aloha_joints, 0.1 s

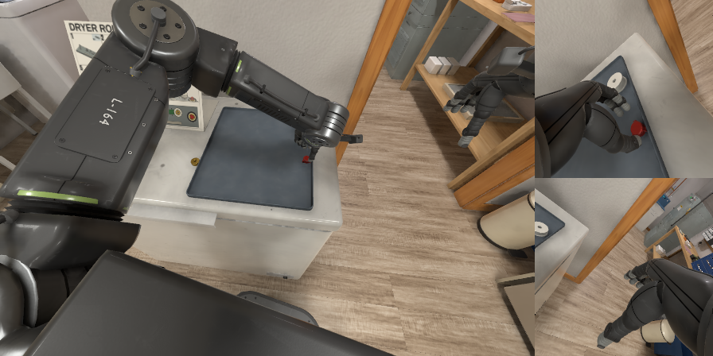R joints 134 56 -113 117 86 -73 60, 498 -213 1092, 0 0 -100, 100 0 0, 81, tips 13 -10 103, 18 89 104, 3 89 105, -11 90 102, -24 88 86. L joints 109 13 -122 99 67 -72 113, 548 27 893, 0 0 -100, -94 -35 0, 39, tips 13 -13 104, 20 -65 105, 5 -65 105, -8 -34 55, -18 -33 50. Torso joints 657. Base. Camera 124 21 1318, 56 18 -81, 30 -95 0
[1.907, 0.219, -2.123, 1.727, 1.174, -1.249, 1.978, 0.49, 0.013, -0.013, 0.104, 0.020, -0.065, 0.105, 0.005, -0.065, 0.105, -0.008, -0.034, 0.055, -0.018, -0.033, 0.050, 2.346, 0.986, -1.980, 2.041, 1.495, -1.271, 1.052, 1.00, 0.013, -0.010, 0.103, 0.018, 0.089, 0.104, 0.003, 0.089, 0.105, -0.011, 0.090, 0.102, -0.024, 0.088, 0.086, 0.657, 0.000, 0.000, 0.000]

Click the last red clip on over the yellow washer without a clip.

[1.906, 0.224, -2.126, 1.730, 1.170, -1.247, 1.978, 0.49, 0.013, -0.012, 0.104, 0.020, -0.065, 0.105, 0.005, -0.065, 0.105, -0.008, -0.034, 0.055, -0.018, -0.033, 0.050, 2.346, 0.986, -1.980, 2.041, 1.495, -1.271, 1.052, 1.00, 0.013, -0.010, 0.103, 0.018, 0.089, 0.104, 0.003, 0.089, 0.105, -0.011, 0.090, 0.102, -0.024, 0.088, 0.086, 0.657, 0.000, 0.000, 0.000]
